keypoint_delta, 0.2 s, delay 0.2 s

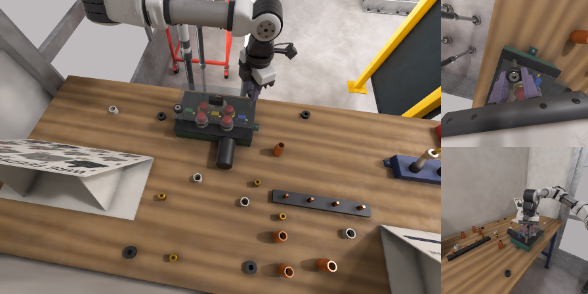R 95 489 426, 0 100 -1, 43 -1 -90, 25. Base. Camera 609, 0 90 44, 100 0 0

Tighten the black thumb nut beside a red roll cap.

R501500499534500491468500508 B500500500
